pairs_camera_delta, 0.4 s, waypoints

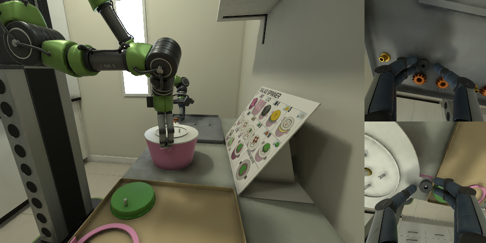R -54 54 512, 2 97 24, 24 23 -94, 34, tips 0 -26 145, 12 25 146, -12 25 146. L -2 -24 1152, 1 94 34, -7 34 -94, 33, tips 0 25 145, 12 -25 146, -12 -25 146. Base. Camera 336, -1 -96 -29

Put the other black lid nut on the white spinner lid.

R: position x=+0 y=+0 z=+0 thumb thumb_x=+0 thumb_y=+0 thumb_z=+0 index index_x=+0 index_y=+0 index_z=+0 middle middle_x=+0 middle_y=+1 middle_z=+0 | L: position x=+1 y=+0 z=+2 rotation rx=+0.1 ry=+0.0 rz=+0.0 grip=-12 thumb thumb_x=+0 thumb_y=-7 thumb_z=+0 index index_x=+0 index_y=+7 index_z=+0 middle middle_x=+0 middle_y=+7 middle_z=+0 | base forward=+0 left=+0 turn_left=+0.0
